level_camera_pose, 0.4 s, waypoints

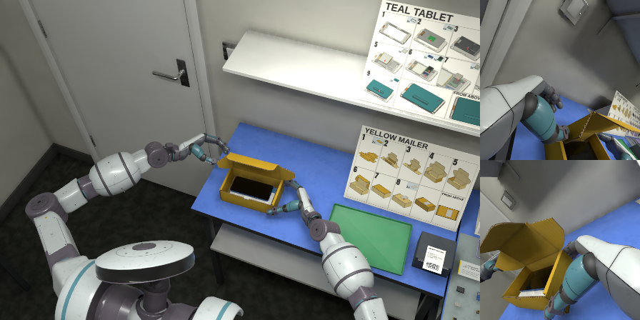R 40 1645 1084, -88 34 33, 35 0 94, 119, tips 21 -8 153, 30 137 149, 6 134 154. L -167 1563 1235, 88 34 -34, -36 0 -93, 43, tips 22 -27 153, 29 -91 155, 6 -91 154. Base. Camera 2487, -5 79 61, 100 6 0
R510911521412534533535500594119t500500500i500500500m500500500 L458891559588534466464500407043t500500500i500500500m500500500 B500500500

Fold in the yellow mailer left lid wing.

R510912521412534534536500593109t500530504i500487505m500485502 L459891556587534466464500407050t499507500
